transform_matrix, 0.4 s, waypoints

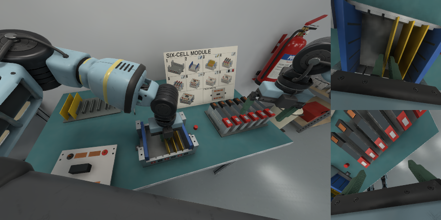R 502 -296 162, -1 0 -100, -12 -99 0, 110. L 405 48 61, 0 0 -100, 40 -92 0, 15. Base. Head 9 48. Camera 185 12 476, 66 11 -74, 16 -99 0
right matrix: 0.993 -0.119 -0.006 0.502 -0.119 -0.993 -0.004 -0.296 -0.005 0.004 -1.000 0.162; gripper: 0.110
left matrix: 0.917 0.399 -0.003 0.405 0.399 -0.917 0.002 0.048 -0.002 -0.003 -1.000 0.061; gripper: 0.015
base: 0.000 0.000 0.000
head: 0.158 0.832

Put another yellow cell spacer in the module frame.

right matrix: 0.993 -0.119 -0.006 0.501 -0.119 -0.993 -0.004 -0.297 -0.005 0.004 -1.000 0.163
left matrix: 0.917 0.400 -0.005 0.404 0.400 -0.917 0.001 0.058 -0.004 -0.003 -1.000 0.111
